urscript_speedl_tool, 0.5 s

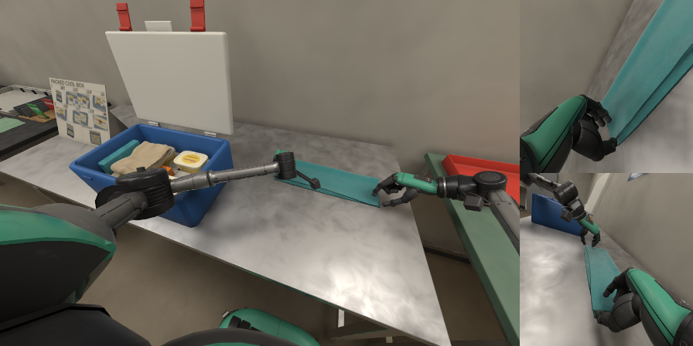R 386 476 347, -43 90 4, -60 -32 73, 14, tips 15 26 125, 15 68 126, 7 43 74, -10 40 66, -22 39 60. L 64 480 486, -29 91 31, -46 15 -87, 29, tips 15 -25 124, 21 -68 125, 4 -69 125, -13 -68 122, -28 -71 109. Base. Head 20 40. Camera 1332, -2 71 71, 100 3 0

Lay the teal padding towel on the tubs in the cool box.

speedl(in_tool([0.029, -0.022, -0.066, 0.01, -0.08, 0.16]), a=5) # right
rq_move(217) # right
set_thumb([0.000, 0.000, 0.000]) # right
set_index([0.000, 0.000, 0.000]) # right
set_middle([0.000, 0.000, 0.000]) # right
set_ring([0.000, 0.000, 0.000]) # right
set_little([0.000, 0.000, 0.000]) # right
speedl(in_tool([-0.016, 0.018, -0.053, 0.02, 0.13, 0.11]), a=5) # left
rq_move(178) # left
set_thumb([0.000, 0.000, 0.000]) # left
set_index([0.000, 0.000, 0.000]) # left
set_middle([0.000, 0.000, 0.000]) # left
set_ring([0.000, 0.000, 0.000]) # left
set_little([0.000, 0.000, 0.000]) # left
set_base([0.000, 0.000, 0.000])
set_head([0.00, 0.00])
